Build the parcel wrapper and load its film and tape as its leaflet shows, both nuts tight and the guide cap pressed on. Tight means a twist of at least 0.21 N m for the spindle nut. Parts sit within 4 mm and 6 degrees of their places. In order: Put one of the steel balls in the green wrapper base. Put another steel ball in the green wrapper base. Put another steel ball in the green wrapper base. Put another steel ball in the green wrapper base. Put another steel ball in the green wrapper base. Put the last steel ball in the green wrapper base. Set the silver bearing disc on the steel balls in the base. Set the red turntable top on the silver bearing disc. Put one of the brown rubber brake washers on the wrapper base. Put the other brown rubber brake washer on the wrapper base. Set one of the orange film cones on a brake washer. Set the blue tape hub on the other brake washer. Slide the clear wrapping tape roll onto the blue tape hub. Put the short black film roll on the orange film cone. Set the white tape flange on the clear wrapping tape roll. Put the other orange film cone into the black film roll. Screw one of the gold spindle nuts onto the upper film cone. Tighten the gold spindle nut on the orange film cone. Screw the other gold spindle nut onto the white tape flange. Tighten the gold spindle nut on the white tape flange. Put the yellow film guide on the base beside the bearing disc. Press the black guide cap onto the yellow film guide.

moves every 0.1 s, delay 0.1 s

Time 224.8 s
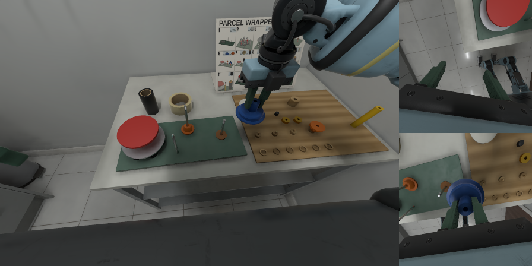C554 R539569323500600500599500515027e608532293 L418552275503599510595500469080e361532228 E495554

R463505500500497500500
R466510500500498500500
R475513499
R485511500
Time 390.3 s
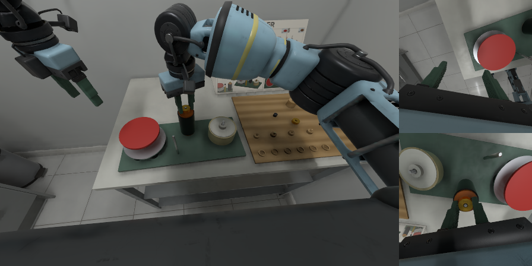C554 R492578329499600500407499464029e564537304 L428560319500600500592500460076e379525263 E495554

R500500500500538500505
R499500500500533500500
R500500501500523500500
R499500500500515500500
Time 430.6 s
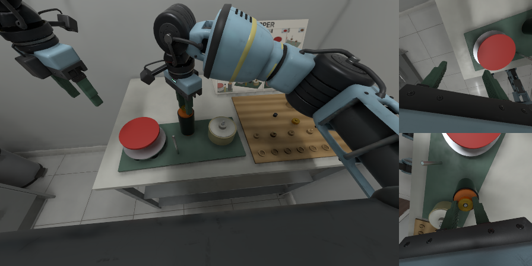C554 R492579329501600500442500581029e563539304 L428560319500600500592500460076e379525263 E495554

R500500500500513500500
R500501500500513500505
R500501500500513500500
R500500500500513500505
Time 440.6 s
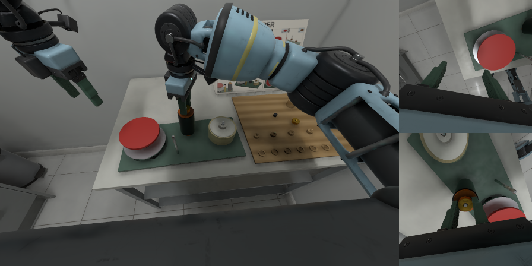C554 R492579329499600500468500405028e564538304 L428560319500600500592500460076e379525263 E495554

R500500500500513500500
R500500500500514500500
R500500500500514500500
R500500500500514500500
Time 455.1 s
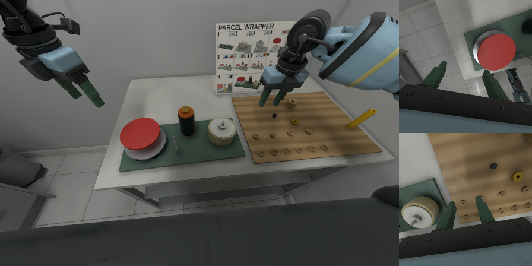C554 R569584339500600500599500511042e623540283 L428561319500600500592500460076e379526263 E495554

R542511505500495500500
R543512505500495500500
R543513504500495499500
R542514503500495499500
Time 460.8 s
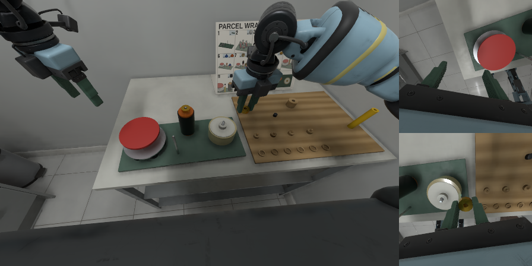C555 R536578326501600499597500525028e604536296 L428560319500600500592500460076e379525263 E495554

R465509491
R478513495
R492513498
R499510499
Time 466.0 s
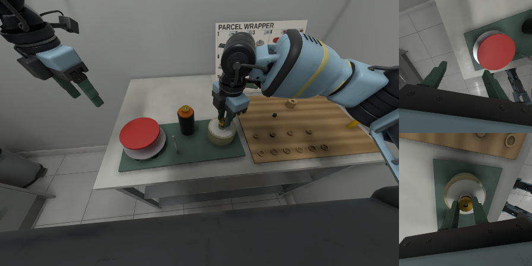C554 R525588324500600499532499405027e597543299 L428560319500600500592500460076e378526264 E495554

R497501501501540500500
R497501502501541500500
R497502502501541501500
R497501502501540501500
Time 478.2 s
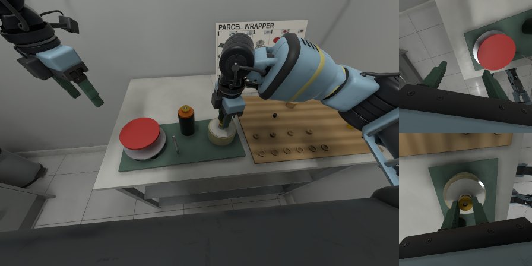C554 R524589323501600500519500402027e596546299 L428560319500600500592500460076e379525263 E495554

R500500500500515500500
R500500500500515500500
R500500500500515500500
R500500500500516500500
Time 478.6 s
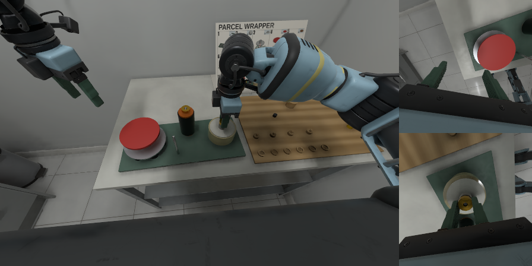C554 R524589323501600500496500400027e596547299 L428560319500600500592500460076e379525263 E495554

R500500500500516500500
R500500500500515500500
R500500499500515500500
R500500499500515500500
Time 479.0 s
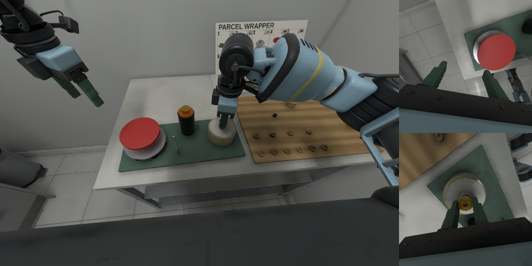C554 R524589323501600500473500404027e596547299 L428560319500600500592500460076e379525263 E495554

R500500499500515500500
R500500500500515500500
R500500500500516500500
R500500500500516500500
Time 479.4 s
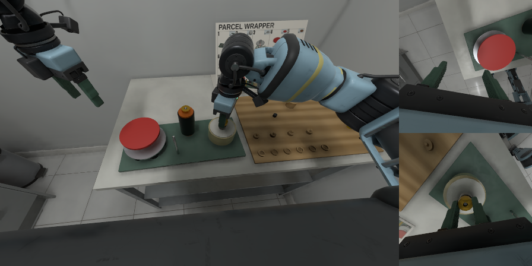C554 R524589324501600500451500413027e595548299 L428560319500600500592500460076e379525263 E495554

R500500500500515500500
R500500500500515500500
R500500500500515500500
R500500500500512500500
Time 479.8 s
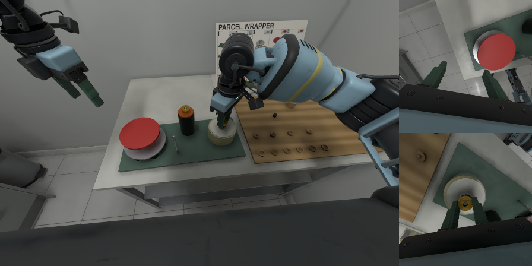C554 R524589324501600500433500426027e595548299 L428560319500600500592500460076e379525263 E495554

hold
hold
hold
R500500500500509500500
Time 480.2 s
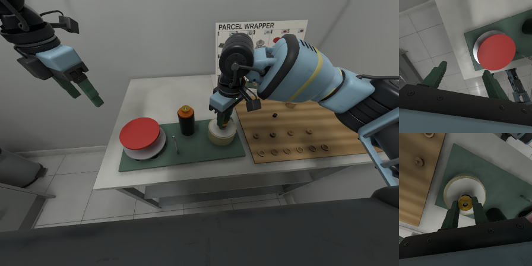C554 R524589324501600500429500429027e595548299 L428560319500600500592500460076e379525263 E495554

R500500500500523500500
R500500500500533500500
R500500500500537500500
R500500500500538500500
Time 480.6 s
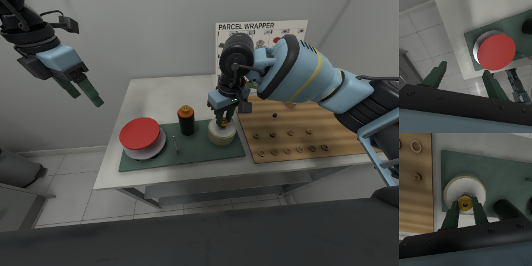C554 R524589324501600499406500466027e595549299 L428560319500600500592500460076e379525263 E495554

R500500500500537500500
R500500500500537500500
R500500500500537499500
R500500499500537499500
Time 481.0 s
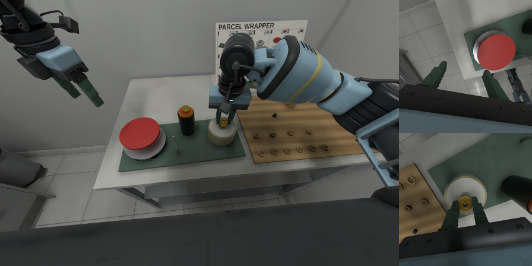C554 R524589324500600499402501521027e595550299 L428560319500600500592500460076e379525263 E495554

R500500499500537500500
R500500499500537500500
R500500499500537499500
R500500500500537499500
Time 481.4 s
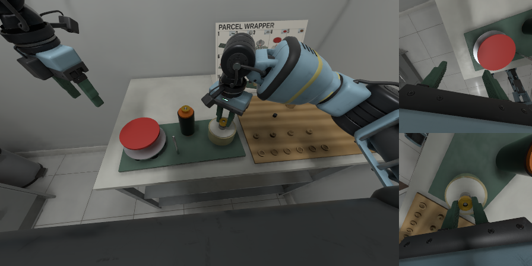C554 R525589323500600499428501569027e595551299 L428560319500600500592500460076e379525263 E495554

R500500500500537500500
R500500500500538500500
R500500500500529500500
R500500500500514500500
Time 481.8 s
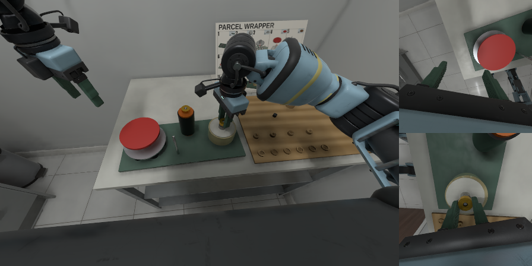C554 R525589323500600499471501596027e595553299 L428560319500600500592500460076e379525263 E495554

hold
hold
R500500500500500500515
hold
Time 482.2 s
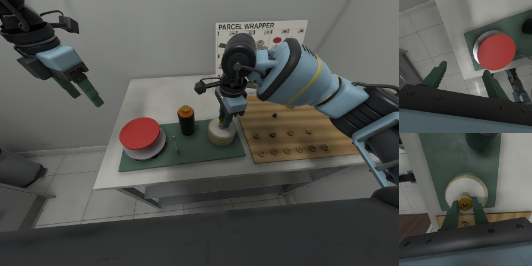C554 R525589323500600499475501597028e595553299 L428560319500600500592500460076e379526263 E495554

hold
hold
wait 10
R500500500500493500500
R500500500500481500500
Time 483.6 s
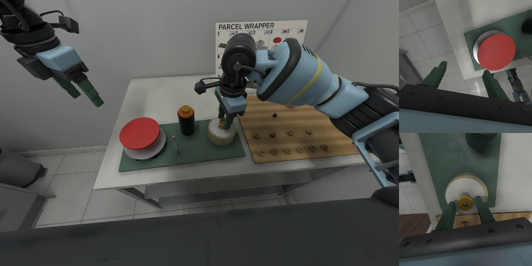C554 R525589323500600499473501596042e595553299 L428560319500600500592500460076e379525263 E495554

R500500500500472500500
R499500500500469500500
R499500500500469500500
R500500499500469500500
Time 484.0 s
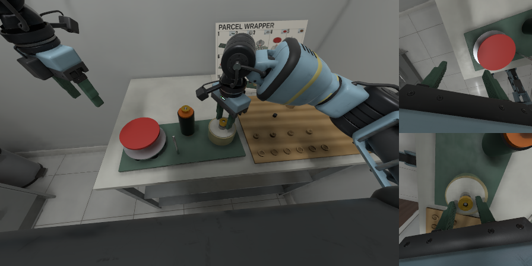C554 R524589323500600499437501578042e595552299 L428560319500600500592500460076e379525263 E495554

R500500499500469500500
R500500500500469500500
R500500501500469500500
R500500500500470500500
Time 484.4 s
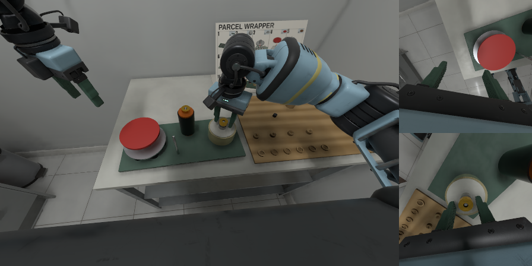C554 R525589323501600499409501541042e595551299 L428560319500600500592500460076e379525263 E495554

R500500500500470500500
R500500500500469500500
R500500500499469500500
R500500500499469500500
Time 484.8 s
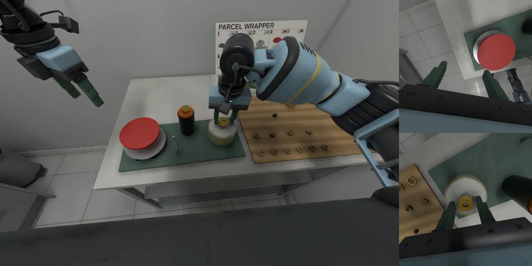C554 R525589323501600499400501496042e595551299 L428560319500600500592500460076e379525263 E495554

R500500500500469501500
R500500500500469501500
R500500500500469500500
R500500500500469500500
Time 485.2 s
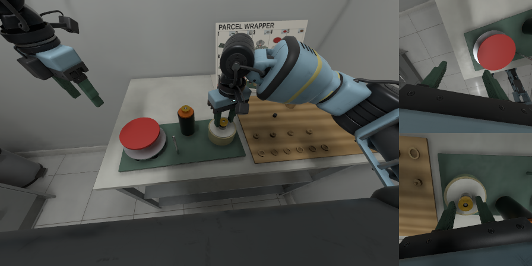C554 R525589323501600499413500452042e595550299 L428560319500600500592500460076e379526263 E495554

R500500500500470500500
R500500500500470500500
R499500500500469500500
R499500500500469500500
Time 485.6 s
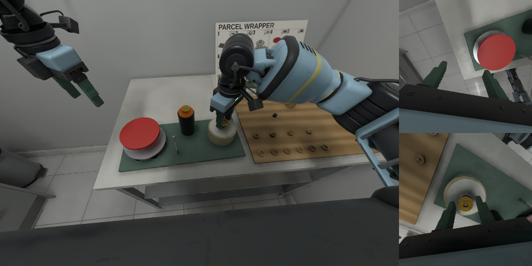C554 R524589323501600500443500418042e595549299 L428560319500600500592500460076e379525263 E495554

R500500500500469500500
R501500500500469501500
R501500500500469501500
R500500500500469500500
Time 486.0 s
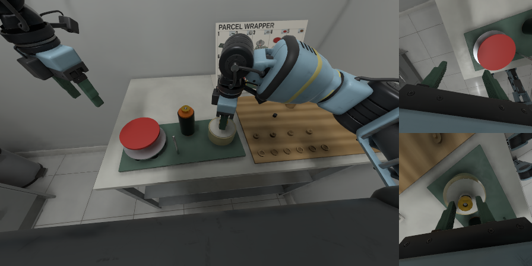C554 R524589323501600500487500401042e596549299 L428560319500600500592500460076e379525263 E495554

R500500500500469500500
R500500501500476500500
hold
R500500500500498500500
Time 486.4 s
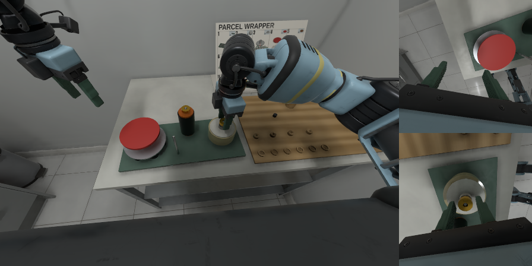C554 R524589324501600501525500403042e596549299 L428560319500600500592500460076e379525263 E495554

hold
R500500500
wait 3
R500500500500500500493
hold
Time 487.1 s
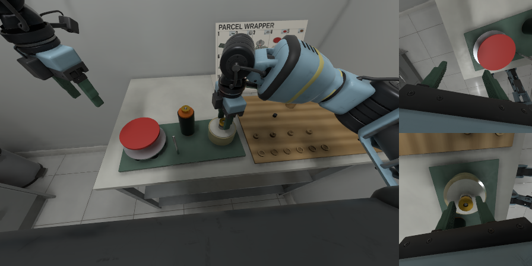C554 R524589324501600500525500403036e596549299 L428560319500600500592500460076e379525263 E495554

R500500500500500500493
hold
R500500500500500500493
hold
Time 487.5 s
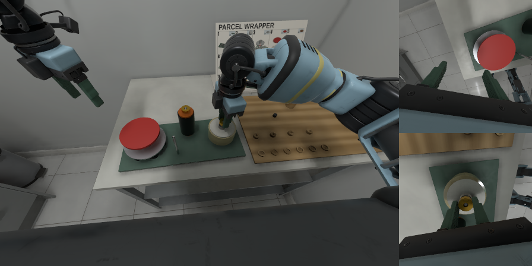C554 R524589323501600500525500403027e596549299 L428560319500600500592500460076e379526263 E495554

hold
hold
R500500501500500500493
R500500500500500500504
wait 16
R500500500500509500500
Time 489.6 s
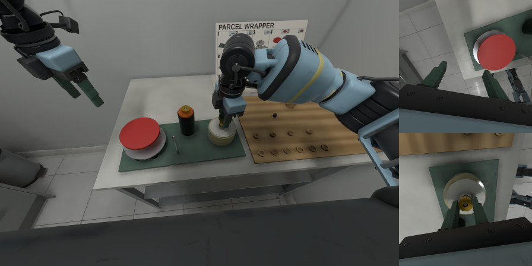C554 R524589323501600500525500403027e596549299 L428560319500600500592500460076e379525263 E495554

R500500500500525500500
R500500500500536500500
R500500500500539500500
R500500500500540500500
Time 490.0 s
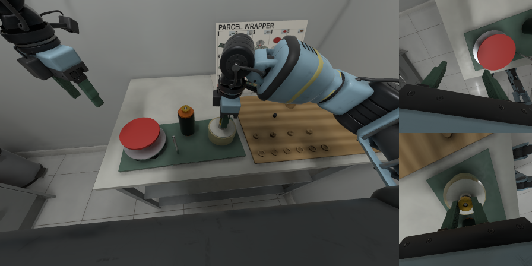C554 R524589323501600500479500402027e596550299 L428560319500600500592500460076e379525263 E495554

R500500500500540500500
R500500500500540499500
R500500500500540499500
R500500500500540500500
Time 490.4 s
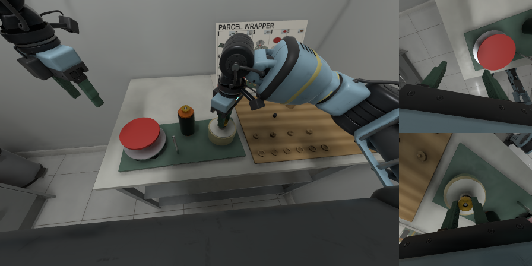C554 R524589323501600499428500431027e595551299 L428560319500600500592500460076e379525263 E495554

R500500500500539500500
R500500500500539500500
R500500500500540500500
R500500500500540500500
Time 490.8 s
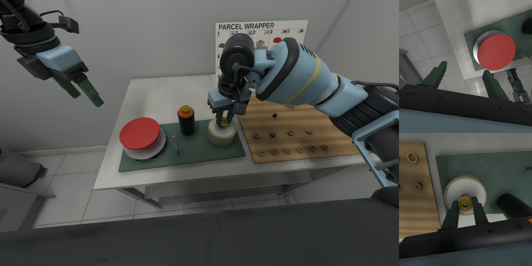C554 R524589323500600499401500483027e595552299 L428560319500600500592500460076e379525263 E495554

R500500500500540500500
R500500500500540499500
R500500500500540499500
R500500500500540500500
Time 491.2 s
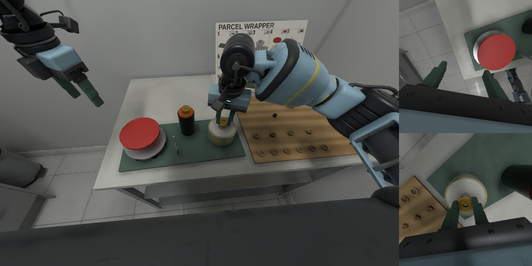C554 R524589323500600499409500542027e595554299 L428560319500600500592500460076e379525263 E495554

R500500500500540500500
R500500500500540499500
R500500500500540499500
R500500500500540500500
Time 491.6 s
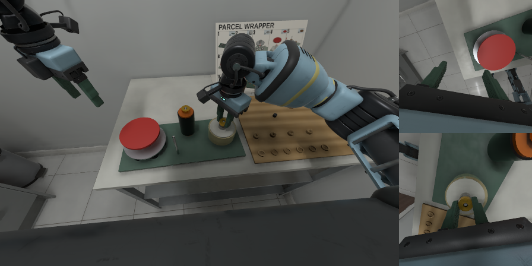C554 R524589323500600499449501586027e594555298 L428560319500600500592500460076e379525263 E495554

R500500500500531500500
R500500500500515500500
hold
hold
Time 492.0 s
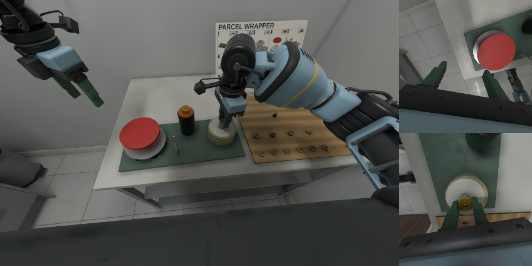C554 R524589323499600499475500597027e594556298 L428560319500600500592500460076e379526263 E495554

R500500500500500500515
hold
hold
hold
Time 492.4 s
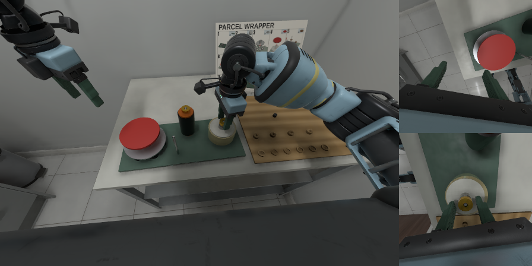C554 R524589323499600499475500597042e594556298 L428560319500600500592500460076e379525263 E495554

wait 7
R500500500500493500500
R500500500500481500500
R500500500500472500500
R500500500500469500500
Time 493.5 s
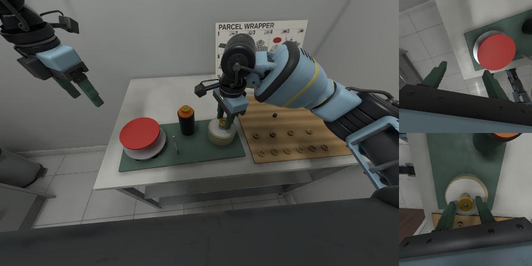C554 R524589323500600499452500588042e594556298 L428560319500600500592500460076e379525263 E495554

R500500500500469500500
R500500500500469500500
R500500500500469500500
R500500500500469500500
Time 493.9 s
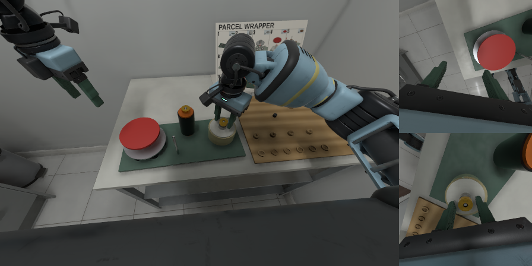C554 R524589323500600499418501557042e594555299 L428560319500600500592500460076e379525263 E495554

R501500500500470500500
R501500500500470500500
R500500500500469500500
R499500500500469500500
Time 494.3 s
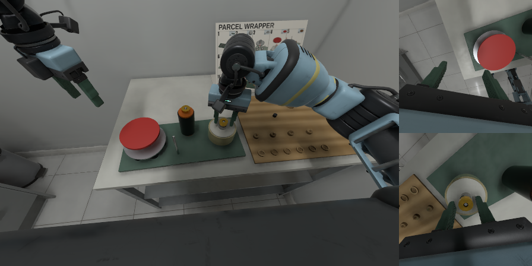C554 R525589323500600499401501514042e595554299 L428560319500600500592500460076e379525263 E495554

R500500500500469500500
R500500500499469500500
R500500500499469500500
R500500500500469501500
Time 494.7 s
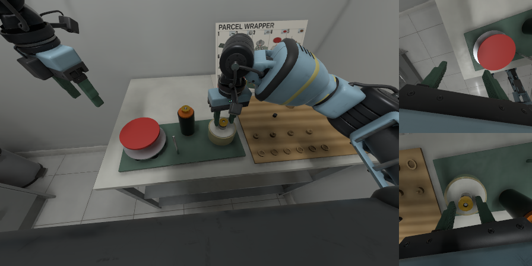C554 R524589323501600498405501468042e594553299 L428560319500600500592500460076e379525263 E495554

R501500500500469501500
R501500500500469500500
R500500500500470500500
R499500500500470500500
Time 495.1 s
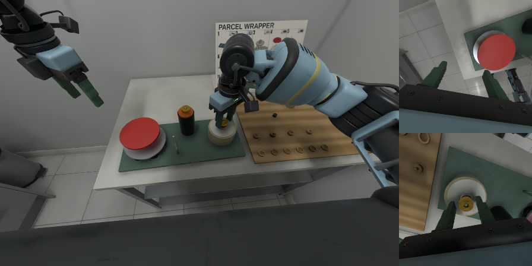C554 R525589323501600499430500429042e595552299 L428560319500600500592500460076e379525263 E495554

R500500500500469500500
R500500500500469500500
R500500500500469500500
R499500500500469500500
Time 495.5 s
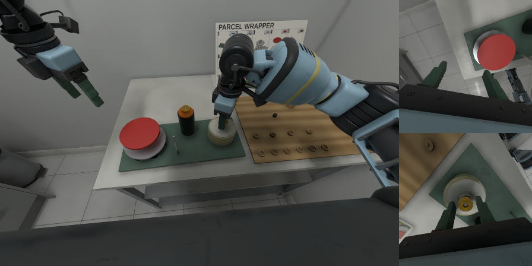C554 R525589323501600499469500405042e595551299 L428560319500600500592500460076e379525263 E495554

R500500500500469500500
R500500500500469500500
R500500500500469500500
R500500500500476500500
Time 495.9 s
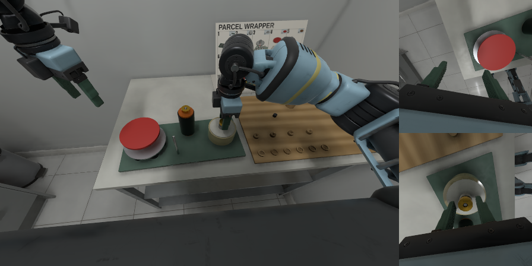C554 R524589323502600500515500401042e595550299 L428560319500600500592500460076e379525263 E495554

hold
hold
R501500500499500500500
hold
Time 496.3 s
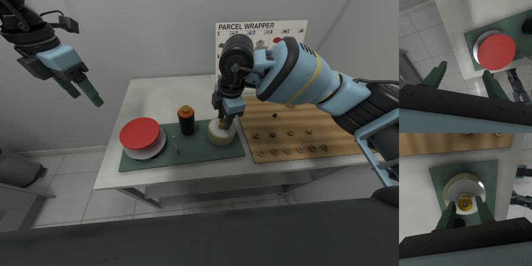C554 R525589323502600500525500403042e595550299 L428560319500600500592500460076e379525263 E495554

R500500501
hold
hold
hold
R500500500501500500493
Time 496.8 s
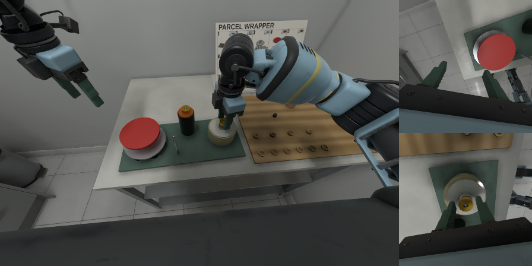C554 R525589324502600500525499403042e595550299 L428560319500600500592500460076e379525263 E495554

hold
hold
R500500500500500500493
hold
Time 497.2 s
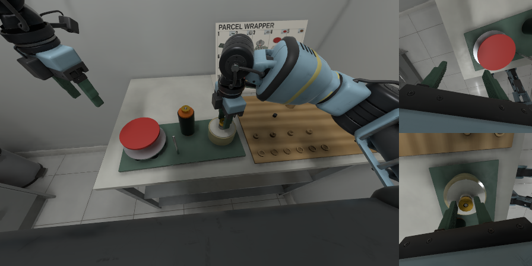C554 R525589324502600500525500403028e595550299 L428560319500600500592500460076e379525263 E495554

R500500500500500501493
hold
R500500500500500500493
R500500500500500500504
hold
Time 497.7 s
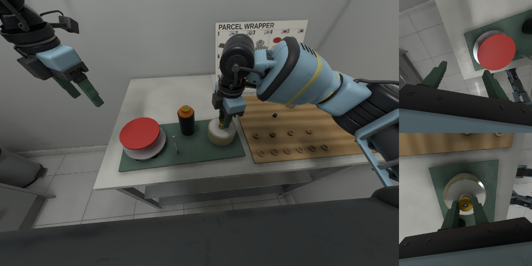C554 R525589323501600500525500403027e595550299 L428560319500600500592500460076e379525263 E495554

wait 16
R500500500500509500500
R500500500500525500500
R500500500500536500500
R500500500500539500500
